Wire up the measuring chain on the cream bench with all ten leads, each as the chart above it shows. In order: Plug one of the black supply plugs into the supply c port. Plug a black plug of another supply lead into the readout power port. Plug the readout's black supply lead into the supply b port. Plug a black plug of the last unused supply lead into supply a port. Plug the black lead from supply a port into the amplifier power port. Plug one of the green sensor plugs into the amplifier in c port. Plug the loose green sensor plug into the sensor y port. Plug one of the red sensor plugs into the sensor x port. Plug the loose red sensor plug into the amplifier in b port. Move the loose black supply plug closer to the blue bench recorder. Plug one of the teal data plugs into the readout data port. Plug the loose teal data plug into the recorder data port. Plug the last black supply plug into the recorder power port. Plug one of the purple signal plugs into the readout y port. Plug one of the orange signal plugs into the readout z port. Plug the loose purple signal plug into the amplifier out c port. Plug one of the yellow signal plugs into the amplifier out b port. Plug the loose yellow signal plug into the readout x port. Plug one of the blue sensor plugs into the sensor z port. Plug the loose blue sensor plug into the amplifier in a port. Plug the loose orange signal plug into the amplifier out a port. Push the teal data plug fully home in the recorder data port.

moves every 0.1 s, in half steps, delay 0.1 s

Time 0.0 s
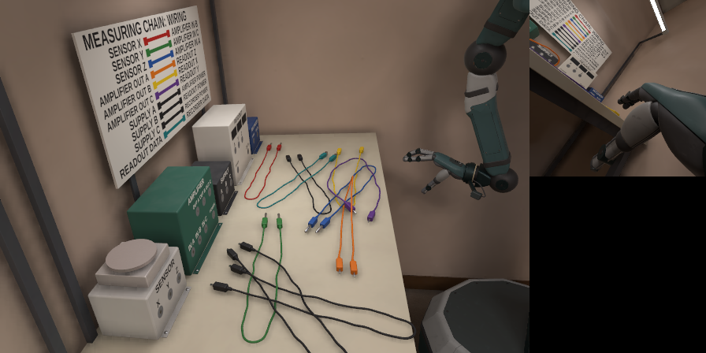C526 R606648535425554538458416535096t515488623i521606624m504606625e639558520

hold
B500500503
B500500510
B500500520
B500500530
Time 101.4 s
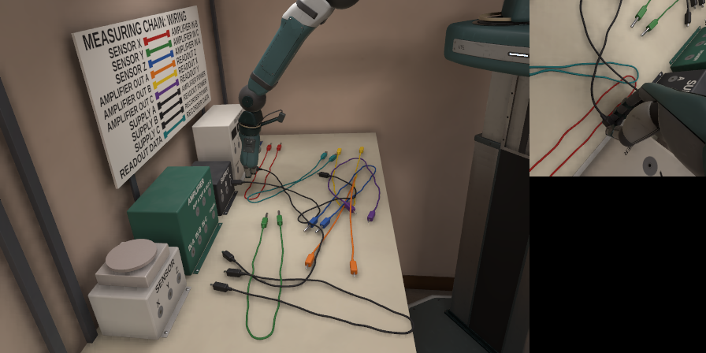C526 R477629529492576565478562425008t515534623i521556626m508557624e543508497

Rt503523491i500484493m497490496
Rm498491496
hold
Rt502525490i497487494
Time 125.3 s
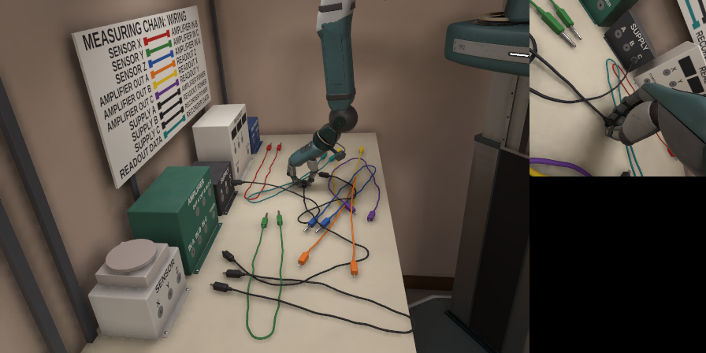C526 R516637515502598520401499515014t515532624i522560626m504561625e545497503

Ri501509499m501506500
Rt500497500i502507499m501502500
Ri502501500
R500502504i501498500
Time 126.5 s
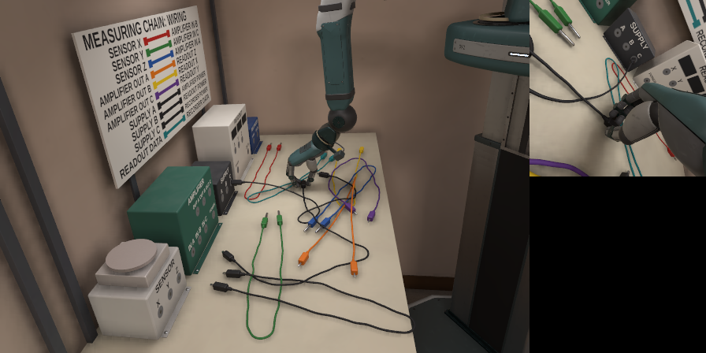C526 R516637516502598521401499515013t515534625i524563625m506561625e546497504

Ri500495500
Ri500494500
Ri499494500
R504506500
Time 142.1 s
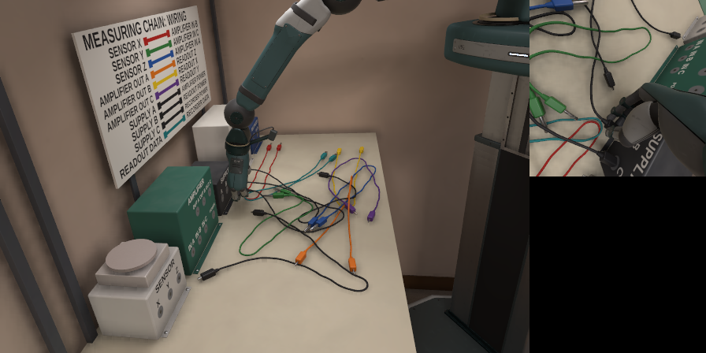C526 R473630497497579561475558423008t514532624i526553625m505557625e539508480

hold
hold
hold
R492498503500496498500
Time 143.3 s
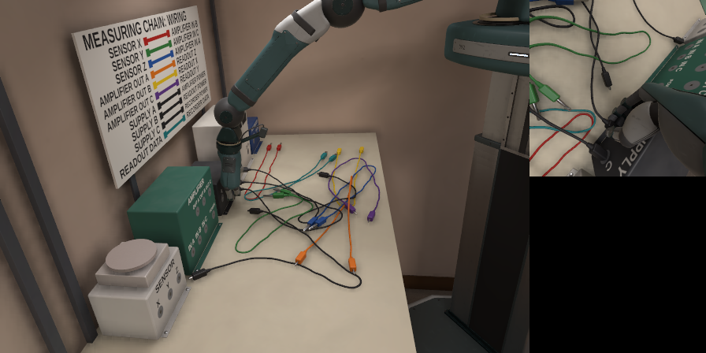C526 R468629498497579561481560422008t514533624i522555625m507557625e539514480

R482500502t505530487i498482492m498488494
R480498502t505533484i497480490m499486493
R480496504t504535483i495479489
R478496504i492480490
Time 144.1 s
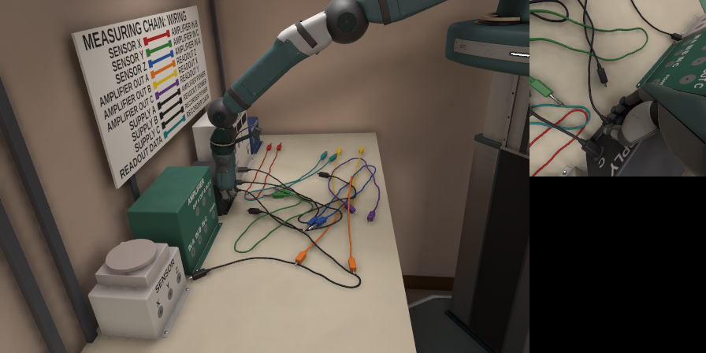C526 R464629498497579561482560422008t520533624i527555626m507557625e541523480

R508500501
R508498501
R504498500
Rt505535482i490482491m502484490
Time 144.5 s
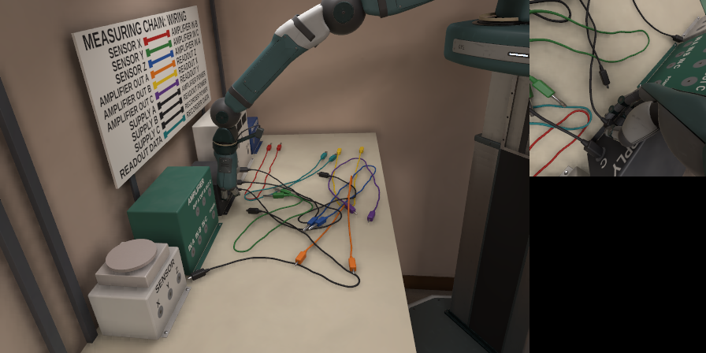C526 R465629498496579561481560422007t516533624i529554625m503557625e540518480

hold
Rt505531486i492482491m502484491
R498498500t502513496i499491497m502493497
R498498500500500502500t500499500i503499499m500501500
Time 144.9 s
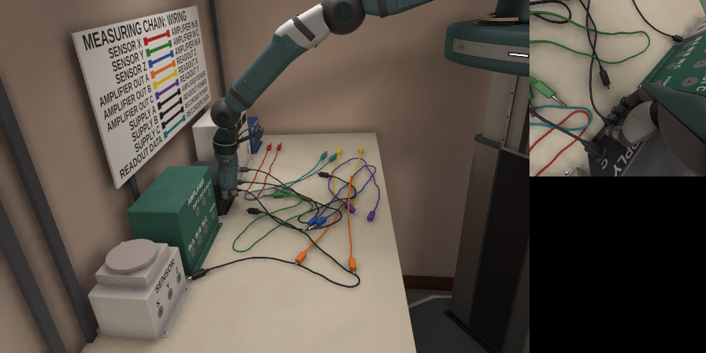C526 R465629498497579561481560422008t516533624i526556626m504557625e540518480

Rt500497500i502502499m499503500
Rt500495500i502504499m499504500
Rt499493500i501511500m500508500
Rt499496500i498510500m501509500
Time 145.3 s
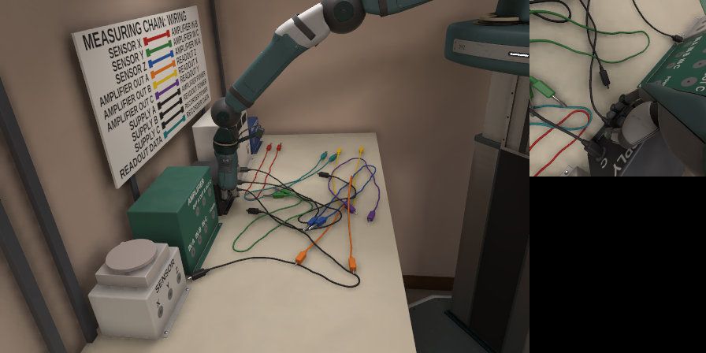C526 R465629498496579561481560422019t516528624i529561625m503562625e540517480

Rt499500500i497505500m501508500
Ri496500500m502506500
R500500500t500501501m502503501
R505492493500498500500m503501501
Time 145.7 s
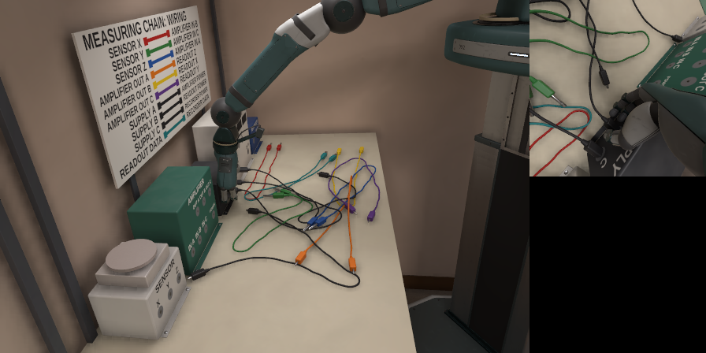C526 R465629498496579561481560422026t515527624i524566625m506570625e540517480

R512480485t500498500i500502500m501499500
R528466477500498500500t500498500m500498500
R545456471i500502500
R561456467498506504500
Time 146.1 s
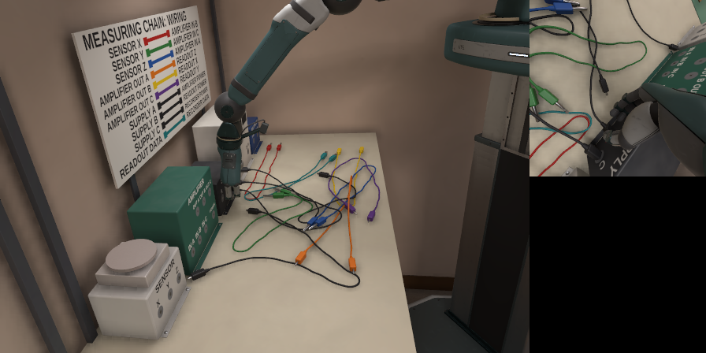C526 R471622493494579561482559422028t515526624i524568625m507569625e538502478

R570464464497516508500
R574478462493528513500
R574494460490540517500
R572502458486546520500
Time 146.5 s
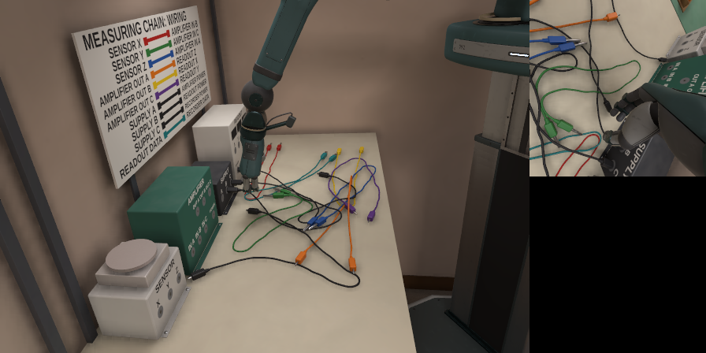C526 R487617485498581558460553425028t515525624i524568625m506569625e541483474

R572504458484548522500
R572502458482548522500
R570500458478546523500
R570504458476546523500
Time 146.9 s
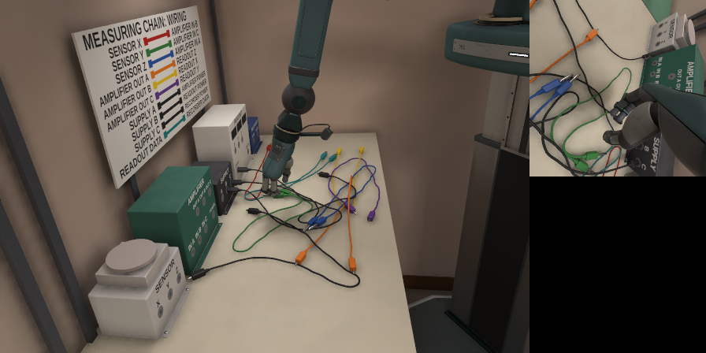C526 R502618475502589546428534440028t515525624i524568625m506569625e543476471

R570508458474544523500
R570514460472542521500
R566518462472538521500
R555518470474530517500
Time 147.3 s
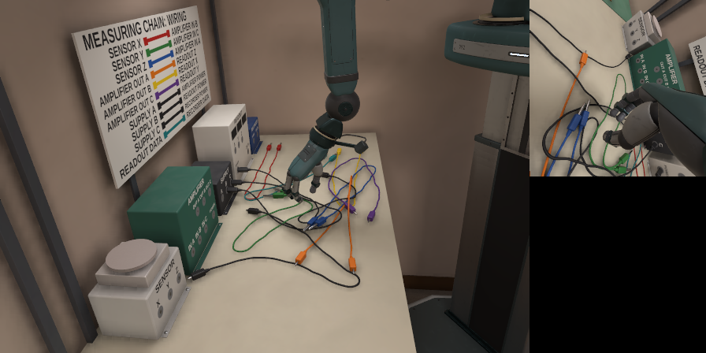C526 R516620467500596529410512459028t515525624i524568625m506569625e542477468

R543516475479524512500
R526510485487514508500
hold
R502502498
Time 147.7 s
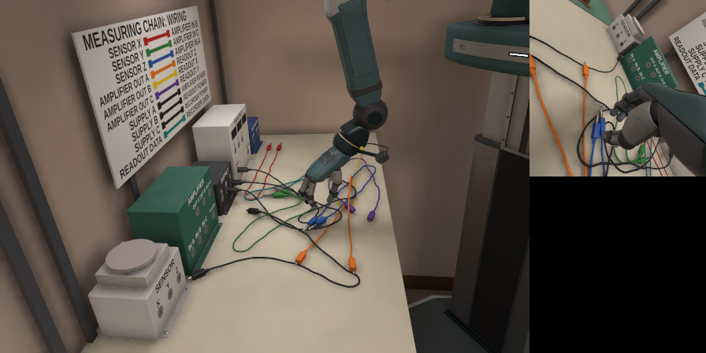C526 R524623462495598517404500472028t515525624i524568625m506569625e541483465

hold
hold
B500500497
B500500489
B500500479
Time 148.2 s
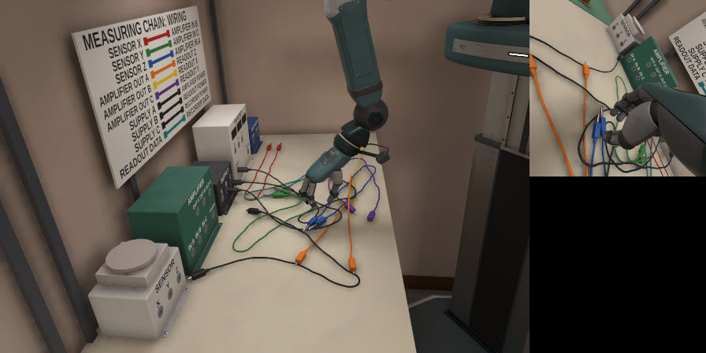C526 R524623464495598517404500473028t515525624i524568625m506569625e540483466

R498500502 B500500471
B500500463
B500500454
B500500447
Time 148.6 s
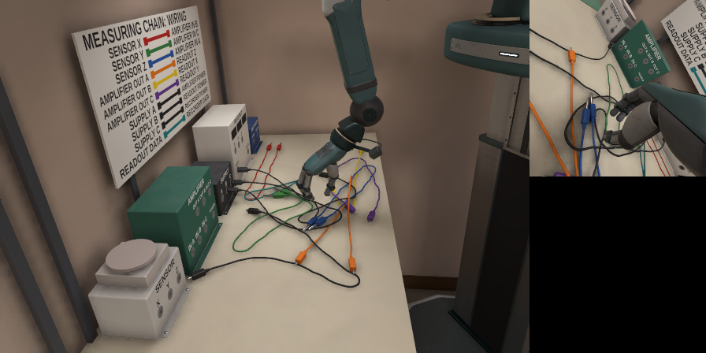C526 R523623477497598517401500484028t515525624i524568625m506569625e540483477

R500500502 B500500441
B500500435
B500500430
B500500426
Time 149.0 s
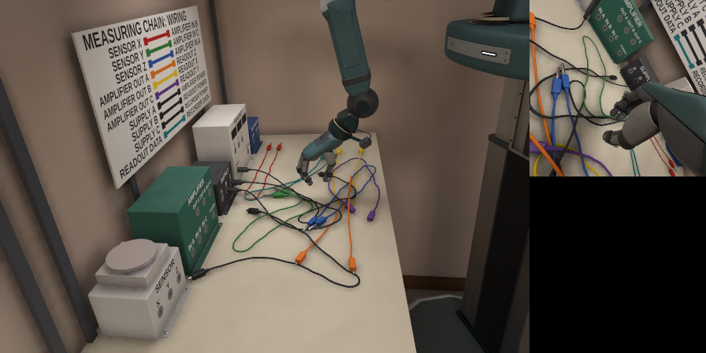C526 R525623499501598518400500504028t515525624i524568625m506569625e542483496

B500500422
B500500420
B500500419
B500500419
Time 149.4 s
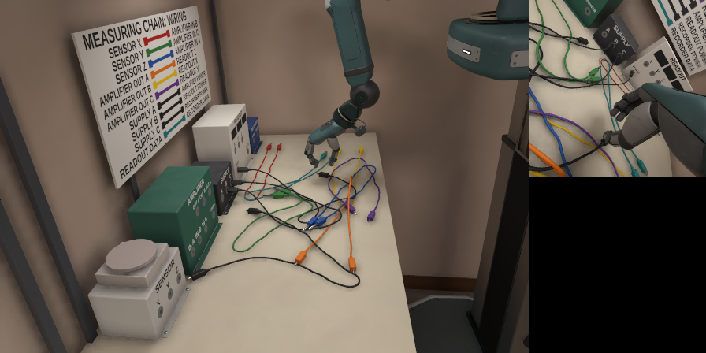C526 R534623525505598517404500528028t515525624i524568625m506569625e550483518

B500500420
B500500422
B500500424
B500500429
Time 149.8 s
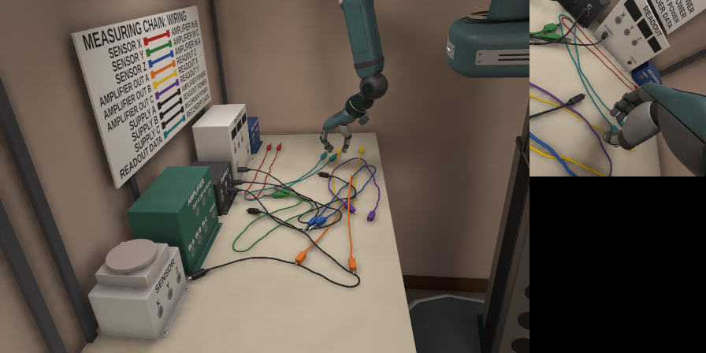C526 R549623548509598515413500550028t515525624i524568625m506569625e563483537

B500500434
B500500439
B500500446
B500500453
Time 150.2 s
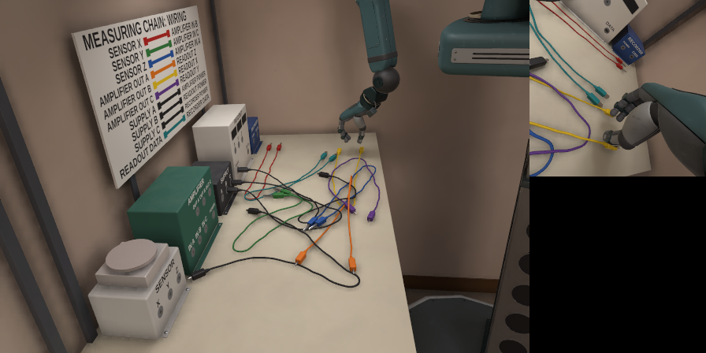C526 R565623563511598513424500565028t515525624i524568625m506569625e576483550

B500500460
B500500468
B500500478
R498500499 B500500487
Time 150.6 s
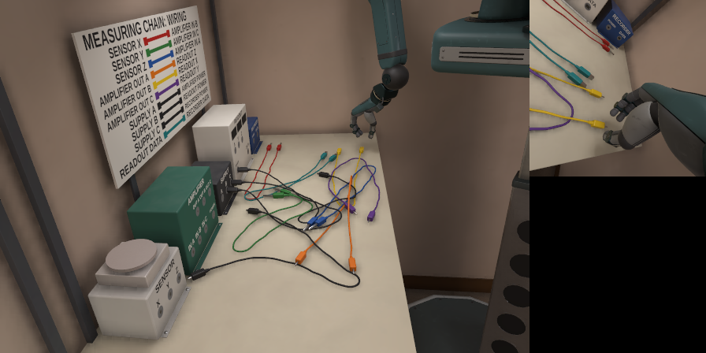C526 R574623570513598512431500572028t515525624i524568625m506569625e584483556

hold
B508500499
B522500500
R497502503500500500500 B536500500
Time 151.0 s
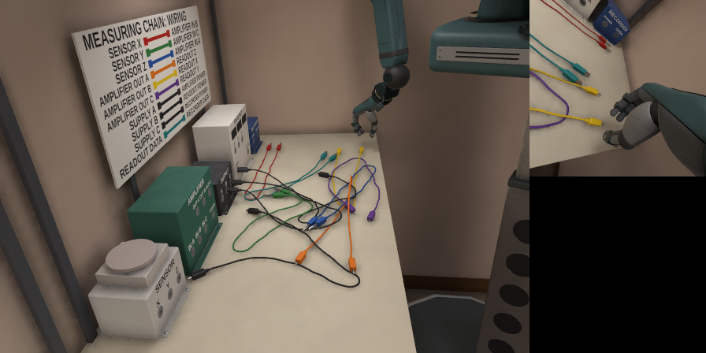C526 R572623573512598512432499573028t515525624i524568625m506569625e581483559

B547500501
B555500500
B559500500
B558500500
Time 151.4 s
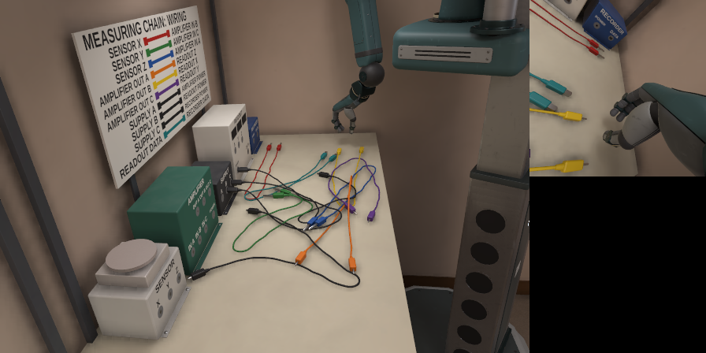C526 R554623588512598512432499573028t515525624i524568625m506569625e564484574

B554500500
B546500499
B535500499
B521500500
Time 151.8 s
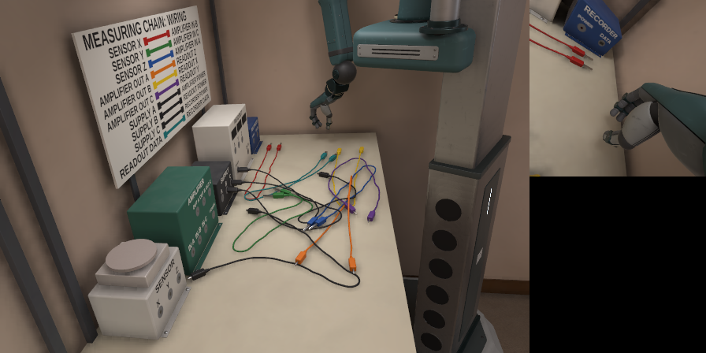C526 R539623602513598512432500573028t515525624i524568625m506569625e549483588

hold
hold
B500500500
E512500
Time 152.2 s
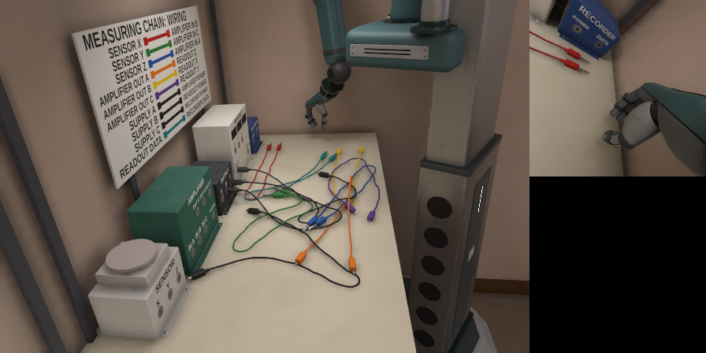C526 R538623603512598512432499573028t515525624i524568625m506569625e547483589

E539500
E570500
E592500
E594500
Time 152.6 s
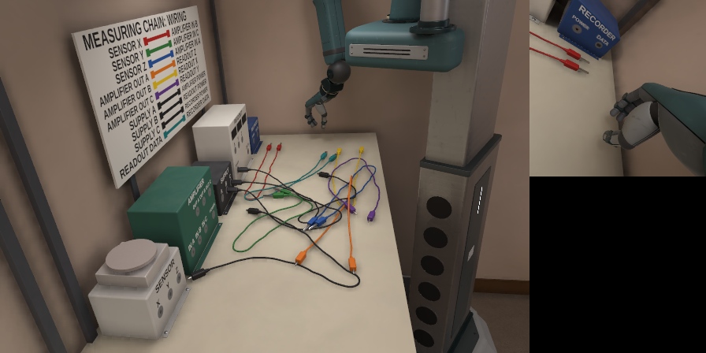C526 R537623603512598512432500573028t515525624i524568625m506569625e547484589

E574500
hold
hold
hold
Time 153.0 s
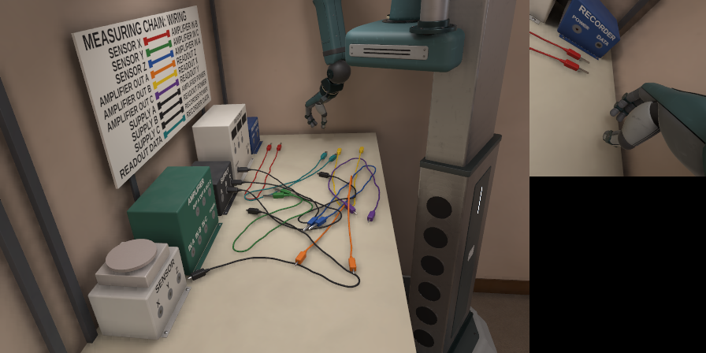C526 R537623603512598512432500573028t515525624i524568625m506569625e547484589

hold
hold
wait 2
R486496472500492500500
R473492441500484500500
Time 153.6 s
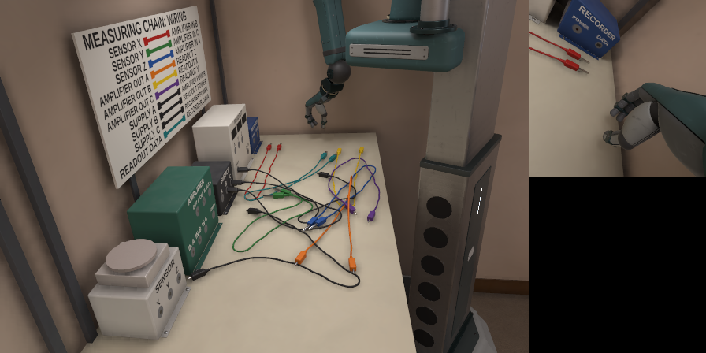C526 R537623603512598512431500573028t515525624i524568625m506569625e546483588

R459488414500476500500
R449486393500468500500
R444484381500462500500
R442486375498460501500
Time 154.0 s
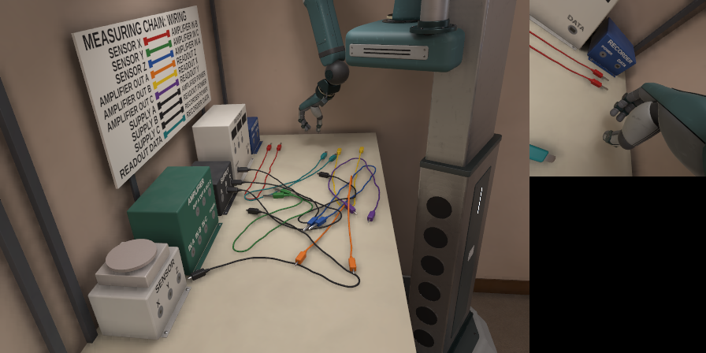C526 R528620583510598515418500557028t515525624i524568625m506569625e531482577

R439490372498456501500
R438494371499454498500
R440496370497452500500
R440498370498452501500
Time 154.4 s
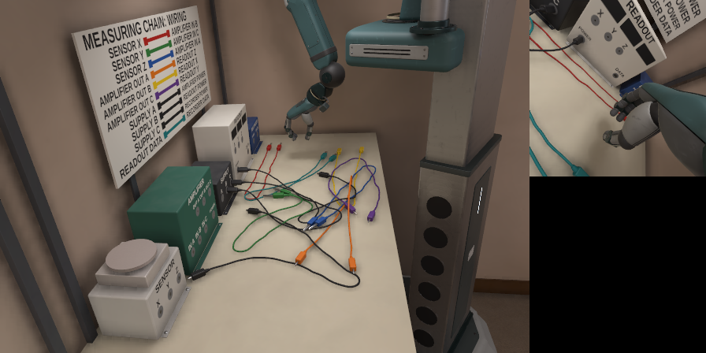C526 R515618557505598517404500527028t515525624i524568625m506569625e515482554

R440500370498454501500
R440500370498454501500
R441500371498456501500
R441502371497460500500
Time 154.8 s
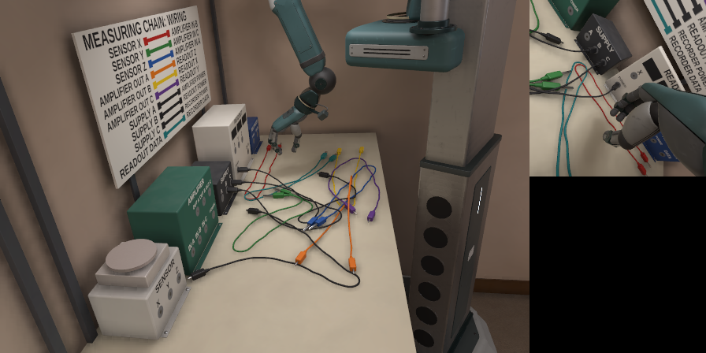C526 R502618530498598518400500492028t515525624i524568625m506569625e507480527

R442504373497462500500
R443504374498464501500
R446506377498468501500
R449508380499472498500
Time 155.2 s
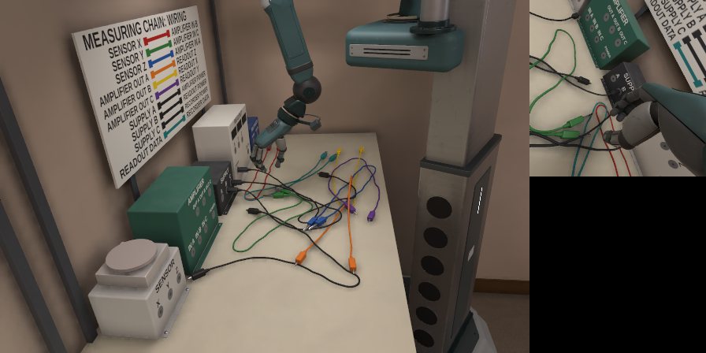C526 R490619504494598517406500465028t515525624i524568625m506569625e508479505

R455514396499476498500
R463522415498482501500
R477530443498488501500
R489530469
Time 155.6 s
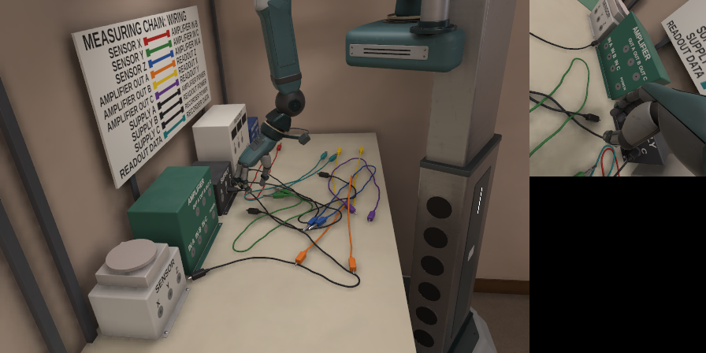C526 R480623484491598515413500450028t515525624i524568625m506569625e509483493

R497518487
hold
hold
hold
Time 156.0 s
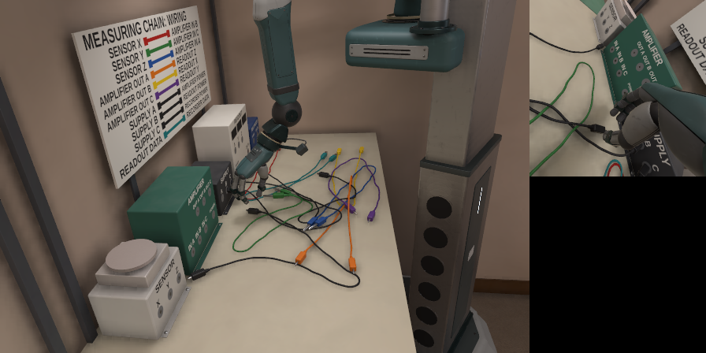C526 R480626481491598515414500449028t515525624i524568625m506569625e509486492

R499514498t500498500i500502500m500502500
R497530497
R497538497t500498500
R499540498
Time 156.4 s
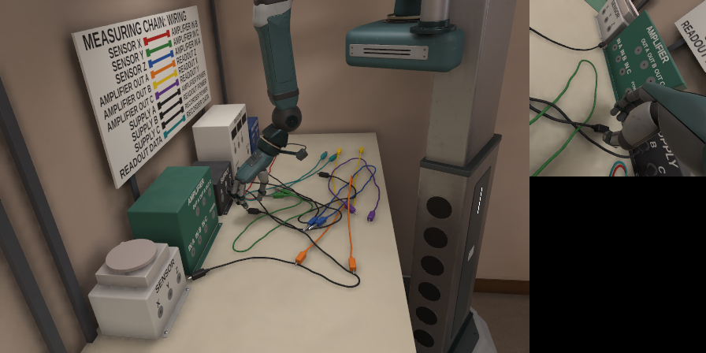C526 R479632481491599515414500449032t515524624i524570625m506571625e508491492

R500536500
R500528500
R500514500
hold
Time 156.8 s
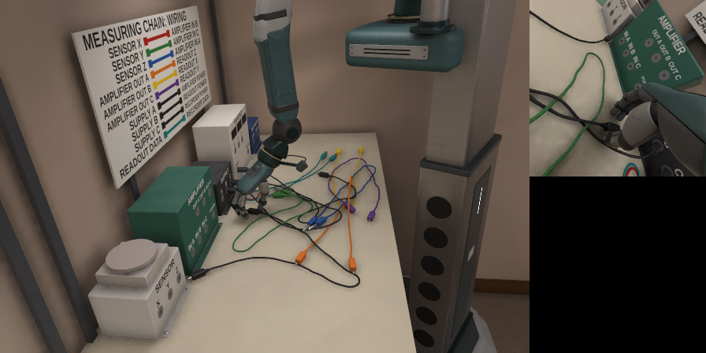C526 R479637481491599515414499449032t515523624i524570625m506571625e507497491

Rt500506500i500497501m500495500
hold
R501504502502498499500t500505500i500496500m500495500
Rt500505500i500494500m500494500
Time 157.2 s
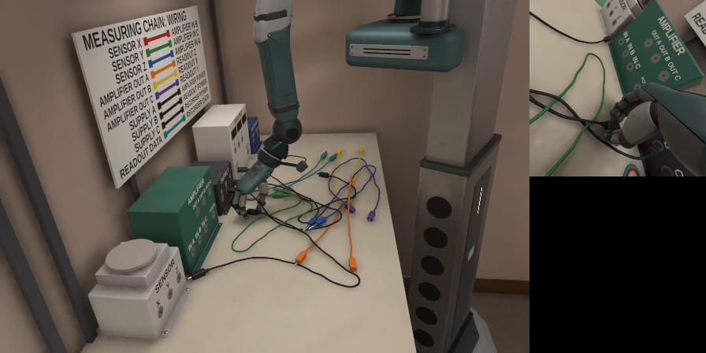C526 R479637481490598515414499449024t515528624i524568626m506566626e507497491

Ri500494500m500494500
R505504503t500499500i500494500m500494500
Ri500492499m500500499
Ri500492499
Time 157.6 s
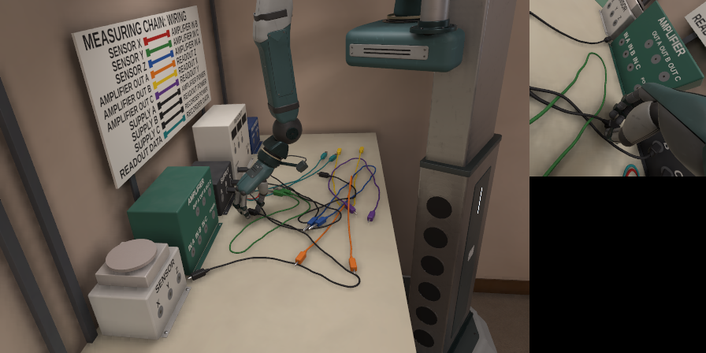C526 R479637481490598515414499449018t515529625i524562626m507561626e507497491

Ri500493500
Ri500495500
Ri500494500
Ri500493499
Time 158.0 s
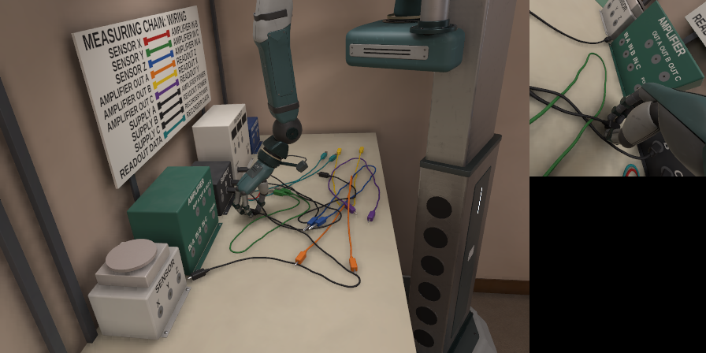C526 R479637481490598515414499449015t515528625i524555626m507562625e507497491

Ri500493499
Rt501508498i499496498m500498499
Rt503523493i497490496m499491497
Rt504535485i495484492m499485493
